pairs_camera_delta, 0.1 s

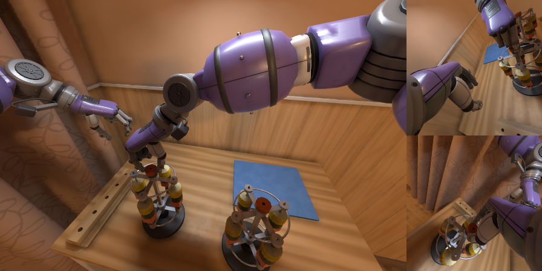R -137 85 383, 0 82 57, -100 -2 3, 15, tips 15 26 124, 15 67 125, 7 45 63, -10 42 56. L -276 -5 476, 10 74 67, -92 32 -22, 39, tips 15 -20 124, 24 -74 125, 7 -74 125, -10 -40 66. Base. Camera 529, 0 -82 -57

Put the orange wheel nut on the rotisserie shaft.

R: position x=+0 y=+1 z=+1 grip=-15 thumb thumb_x=+1 thumb_y=+12 thumb_z=-3 index index_x=+2 index_y=-11 index_z=-3 middle middle_x=+0 middle_y=+0 middle_z=+0 ring ring_x=+0 ring_y=+0 ring_z=+0 | L: position x=+0 y=+0 z=+0 grip=+1 thumb thumb_x=+0 thumb_y=+0 thumb_z=+0 index index_x=+0 index_y=+1 index_z=+0 middle middle_x=+0 middle_y=+0 middle_z=+0 ring ring_x=+0 ring_y=+0 ring_z=+0 | base forward=+0 left=+0 turn_left=+0.0
